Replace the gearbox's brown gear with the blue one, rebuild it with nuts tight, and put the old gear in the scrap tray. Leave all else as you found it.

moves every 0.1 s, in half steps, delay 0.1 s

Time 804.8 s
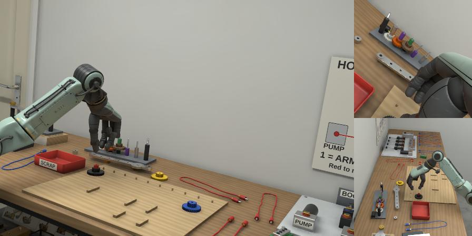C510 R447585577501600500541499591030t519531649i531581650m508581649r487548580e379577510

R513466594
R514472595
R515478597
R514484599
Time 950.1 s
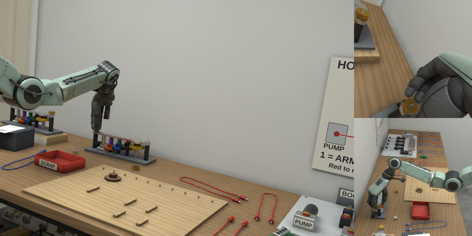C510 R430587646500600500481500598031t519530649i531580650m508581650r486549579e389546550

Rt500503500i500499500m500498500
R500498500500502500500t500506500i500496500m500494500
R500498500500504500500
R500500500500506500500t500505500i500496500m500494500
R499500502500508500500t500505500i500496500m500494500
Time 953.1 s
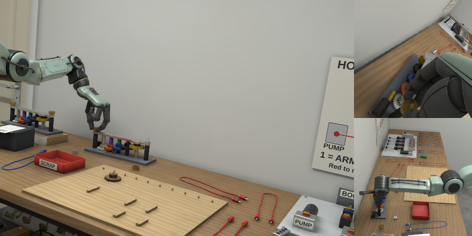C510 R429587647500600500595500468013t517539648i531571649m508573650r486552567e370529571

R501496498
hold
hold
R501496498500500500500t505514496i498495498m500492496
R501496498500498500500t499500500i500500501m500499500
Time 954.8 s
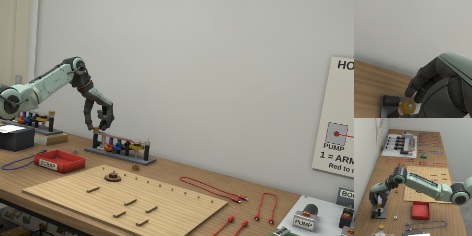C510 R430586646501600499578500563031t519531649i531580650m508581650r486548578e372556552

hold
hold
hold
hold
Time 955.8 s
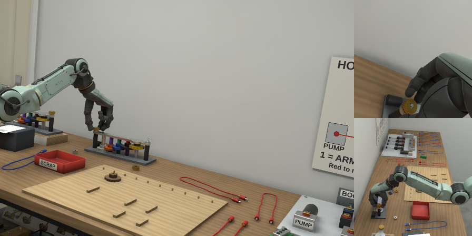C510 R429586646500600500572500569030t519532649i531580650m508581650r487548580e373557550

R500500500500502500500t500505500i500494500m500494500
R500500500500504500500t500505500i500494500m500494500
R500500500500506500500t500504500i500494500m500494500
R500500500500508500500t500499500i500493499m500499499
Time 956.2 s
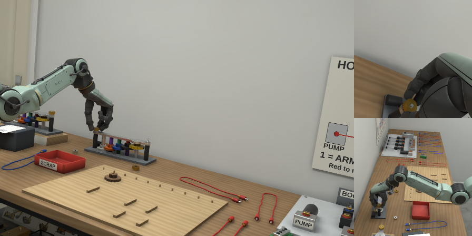C510 R429587647500600500573500568020t519536649i531574651m508575651r487548580e373557550

R500500500500512500500t501509497i499495498m499495497r500500499
R498500499500522500500t502520493i498491496m499490495r500500497
R498500499500534500500t503528490i498488495m499487494r500500496
R500498500500550500500t503519494i498490496m500490496r500500496
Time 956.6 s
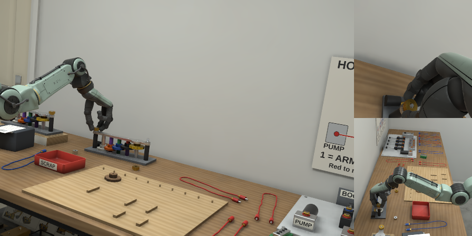C510 R429587647499600500582501557015t519538648i531572650m508574649r487548578e372556551

R500498500498564499500t504517495i498491497m500492497r500500496
R500498500498570499500m500491497r500500497
R501498498498568499500t508519494i498491497m499490496r500501497
R501498498498562499500t509523493i498490497m499487495r500501497
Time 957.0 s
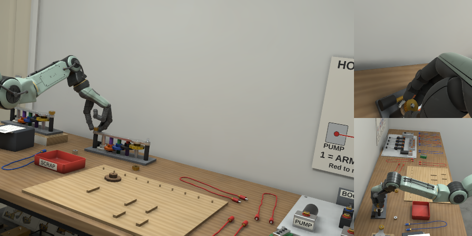C510 R429587647499600500599501512014t515539647i531570649m508574650r487548573e369549559

R501498498498552499500t510525491i497489496m499486494r500501497
R501498498500544500500t511525491r500501497
R502498496500538500500
R500498496500526500500
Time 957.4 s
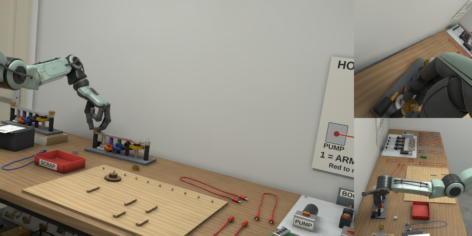C510 R429587647500600500597500475013t513540647i531569649m507574650r486550569e369535569

Rt514525492r500502499
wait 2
Rt509515496i498494498m500491497
Rt502503500i500499500m500498500r500499500
Rt500499500i500501500m500501500
hold
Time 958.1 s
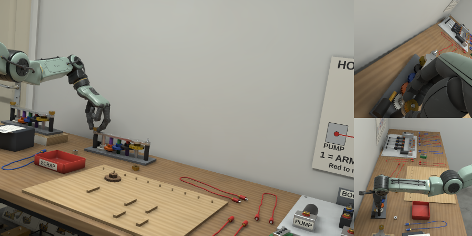C510 R429587647500600500595500468015t513539648i531570650m507575650r486552568e370529572

Rt501499499i499501499
Ri499500499m500501499
Rt501497500i499503500m500504500
Rt504492501i499509500m500508500r500499505
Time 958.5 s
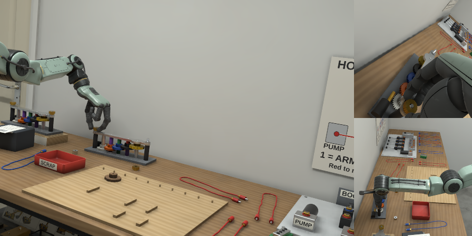C510 R429587647500600500595500467019t513537647i531573649m507576650r486551568e370529571

Rt505492501i499512500r500497507
Rt505495501i500508500m501503500r500497508
Ri500502501r500499506
Rr500500504
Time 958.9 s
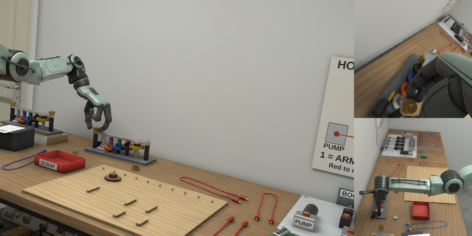C510 R429587647500600500595500467036t518529648i530584649m508583650r487548575e370529571

R500490500i500499500r500501503
R500470500
R506458494500494500500
R517466482500486500500
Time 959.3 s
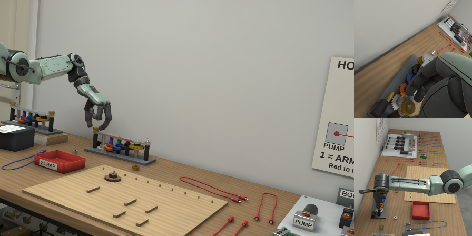C510 R429584647500600500595500467036t519529649i531583650m508583650r487549579e370529571

R528476470500480500500
R532480467499478502500
R538484459498474499500
R547492448498468499500
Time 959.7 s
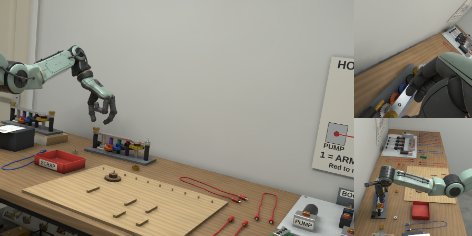C510 R434577641499600500598501481036t519529649i531583650m508583650r487549580e372539565

R554502439500466500500
R562508433500462500500
R566514429500458500500
R567518427500458500500
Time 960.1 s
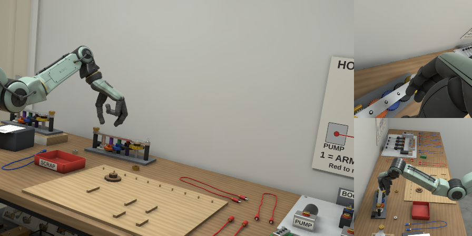C510 R446577629500600500600500508036t519529649i531583650m508583650r487549580e377552553

R566522429500458500500
R565528431500458500500
R564534433502458501500
R561542435502458501500
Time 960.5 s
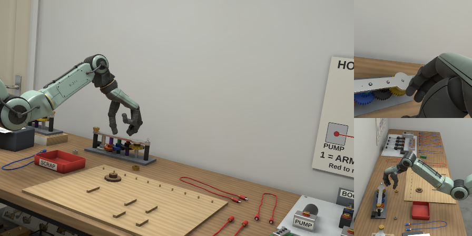C510 R461582613500600499592500540036t519529649i531583650m508583650r487549580e385561538

R556550439500458500500
R546558450500462500500
R534560464502468501500
R518550480500476500500
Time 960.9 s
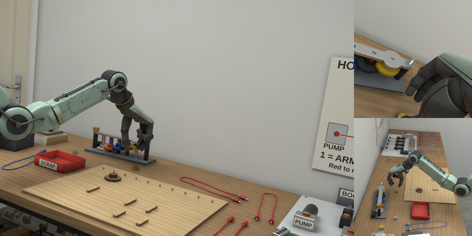C510 R473592600500600500574500567036t519529649i531583650m508583650r487549580e391564526

R505532491501486498500
R499514497501494498500
hold
hold
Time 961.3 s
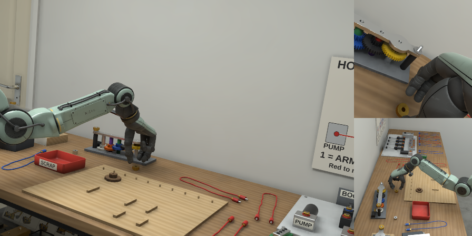C510 R476600597500600500565500576036t519529649i531583650m508583650r487549580e392565522

R501500503
hold
R500504500
R500518500
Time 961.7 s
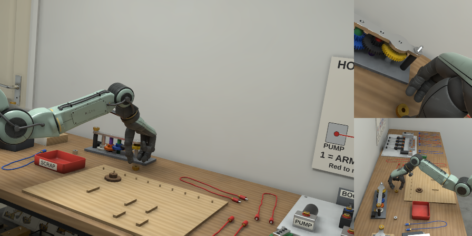C510 R476600597500600500565500576036t519529649i531583650m508583650r487549580e392565522

R502530501
R501532503
R499524502
R498512499
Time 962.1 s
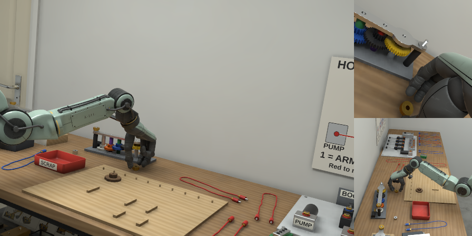C510 R476606597500600500565500576036t519529649i531583650m508583650r487549580e392566522

hold
hold
hold
Rt501502500i500498500m500498500
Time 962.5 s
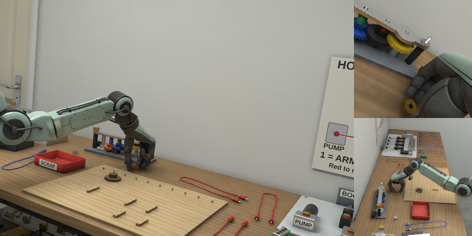C510 R476607597500600500565500576036t519529649i531583650m508583650r487549580e391566522

Rt501505500i500495500m500495500
Rm500495500
Rt500504500i500495500m500495500
Rt500504500i500495500m500495500
Rt500504500i500495500m500495500
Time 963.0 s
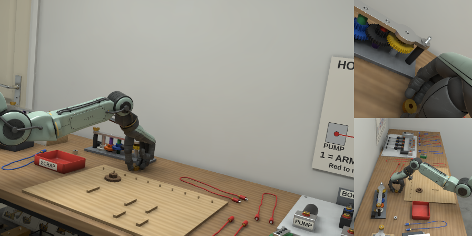C510 R476607597500600500565500576025t520533649i531578650m508578650r487549580e391566522

Rt500504500i500495500m500495500
Rt499500500i500499500m500499500
Rt500505498i500498499m500498498r500500499
Rt501510497i499496498m499496497r500500496
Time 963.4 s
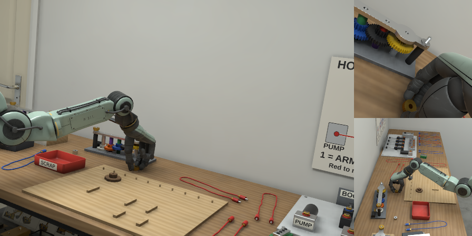C510 R476607597500600500565500576020t520535649i531574650m508574651r487549580e391566522

Rt501513496i499495498m499494497
Rt501512497r500500496
R500496500r500500497
R500478500500496500500i499494498r500500497
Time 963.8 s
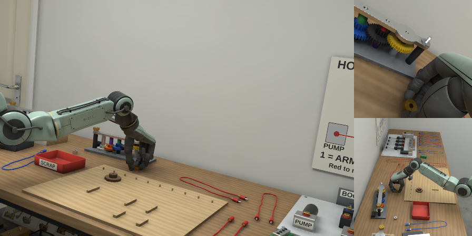C510 R476607597500600500565500576017t520537648i531574650m508573649r487549575e391566522

R501456503500490500500r500501497
R504432509500480500500
R506418517499474502500r500501497
R509414533499472502500
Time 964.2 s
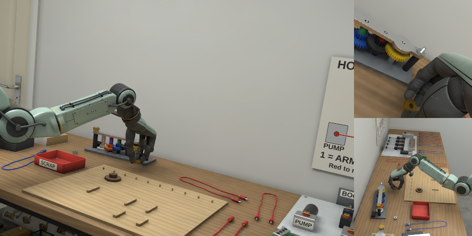C510 R476598598500600500559500581017t520537648i531574649m508573649r487550572e394564523

R513420546502470501500r500501497
R517436560502472501500
R520456568500474500500
R518478562500478500500
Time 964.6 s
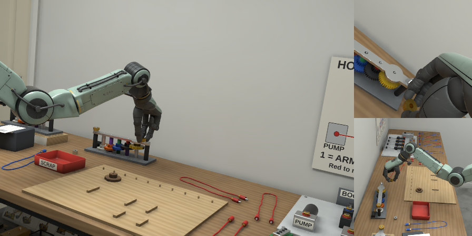C510 R479581608500600500540500592017t520537648i531574649m508573649r486551568e405549531

R516494554502482501500
R514504544503486499500
R510512531501488498500
R505518516501492498500
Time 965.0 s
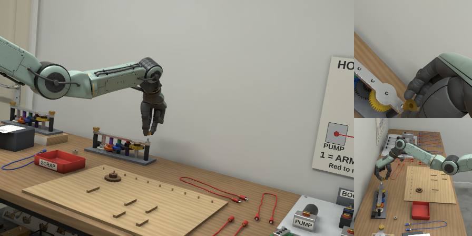C510 R483579620499600500525501597017t520537648i531574649m508573649r486551568e412532539

R501510507
R499504502
hold
hold
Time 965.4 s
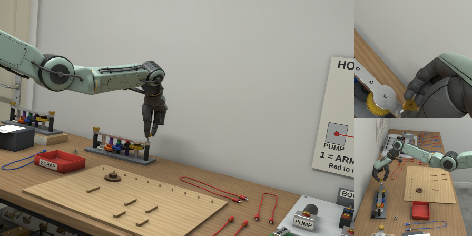C510 R483581622500600500522500598017t520537648i531574649m508573649r486551568e413528540

R498502499
R498504499
R498506499
R498506499
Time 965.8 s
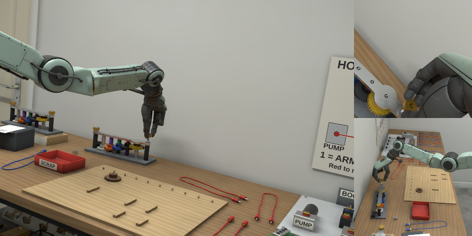C510 R483582622500600500522500598017t520537648i531574649m508573649r486551568e413529540

R498508499t500511497m500496499r500501499
R500510500
R500512500
R500508500
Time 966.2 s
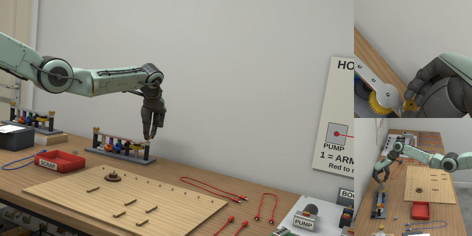C510 R483584622500600500522500598017t519537648i531574649m508574650r486552567e413530540

R500504500
hold
hold
R498500499500504500500
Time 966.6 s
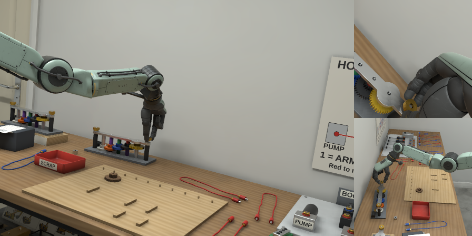C510 R483585622500600500522500598017t519537648i531574649m508574650r486552567e413530540

R498500499500512500500
R498500499500524500500
R498500499500534500500
R500500500500546500500m500494498
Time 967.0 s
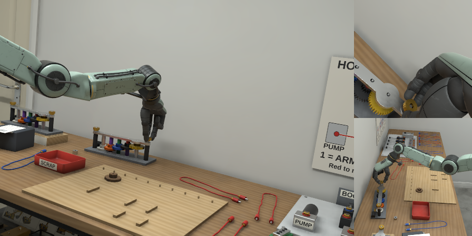C510 R483585622500600500532500595017t518537648i531573649m508574650r486552567e410534539

R500500500500558500500
R498500499498564499500
R498500499498564499500
R498500499498558499500t503510498
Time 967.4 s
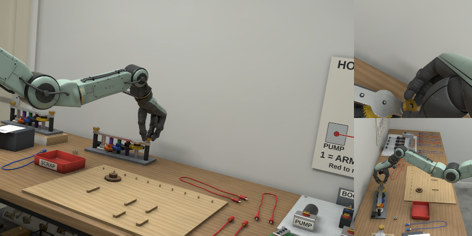C510 R483585622500600501568500574017t518538648i531574649m508574650r486552567e403543540

R498500499498552499500
R500500500500534500500
hold
hold
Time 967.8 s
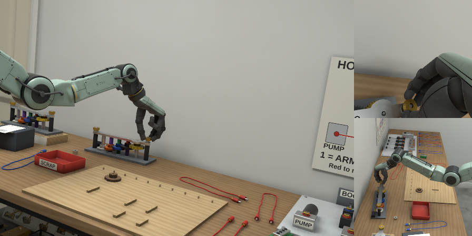C510 R483585622500600501590500544017t519538648i531574649m508574650r486552567e398544544

Rt501509498i499495499
Rt501504499i500498499m500498499
Rt500499500i500501500m500501500
hold
Rt500499500i500501500m500501500
Rt500499500i500501500m500501500
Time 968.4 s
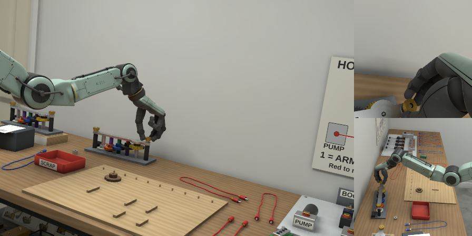C510 R483585622500600501590500544022t519536648i531576650m508576650r486552567e398544544

Rt500498500i500502500m500502500
Rt500496500i500504500m500504500
Rt500497500i500503500r500500501
Rm500503500r500498506
Ri500501500
R506498515501500498500r500499506
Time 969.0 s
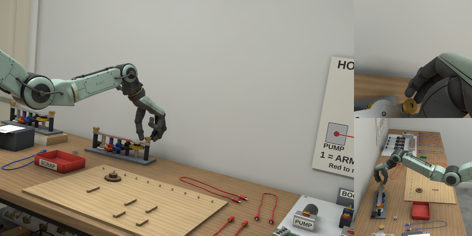C510 R483585622500600501590500544028t519532648i531579650m508580650r487550571e398544544

R512496532500498496500r500499506
R517496535501496494500t501499500r500499506
R522496526504496493500t501502500r500499504
R526496514504496493500t500505499
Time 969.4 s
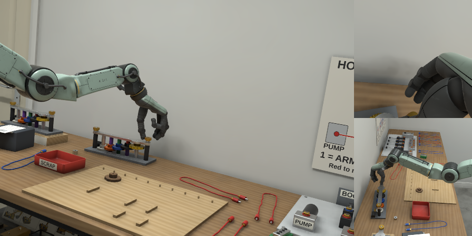C510 R486585628503600501589497545035t520527649i531580650m508581650r487549578e400538548

R528498504504496493500t499507499
R529498493503496495500t497507499
R526500482502496496500t496505499
R519502474501496498500t494502500
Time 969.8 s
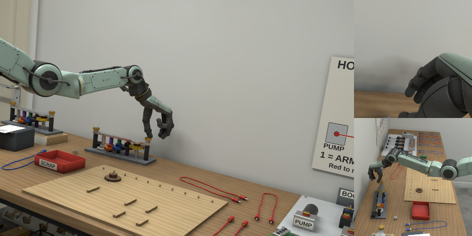C510 R491584630507600503588492548028t523534648i531580650m508581650r487549579e402534548

R508504473502496501500t496499500
R496502475500496500500
R485500478500496500500t499496501
R478500486500496500500t501496501
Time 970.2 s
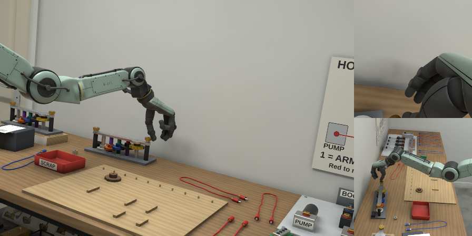C510 R493584624507600504586492550025t517537648i531580650m508581650r487549579e403539544

R473502492499496502500t502493501
R470502504499496502500t503493501
R472502514500496500500t504493501
R477504526500496500500t506495501
